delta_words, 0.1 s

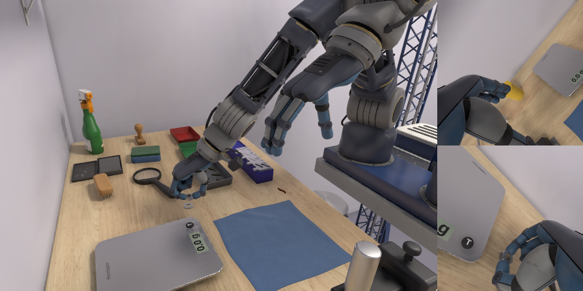R -67 378 531, 0 100 0, -99 0 -12, 6, tips 15 25 90, 15 50 92, 5 38 53, -9 36 48. L 114 150 357, 0 100 0, 93 0 38, 81, tips 13 10 103, 18 -89 104, 3 -89 105, -11 -90 102. Camera 436, 0 42 91, 100 -1 0

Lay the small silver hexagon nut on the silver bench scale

R left 15 up 7 near 40 ccw 9 close 6t501506498i501494498m500500500r500500500 L right 0 tipaway 0
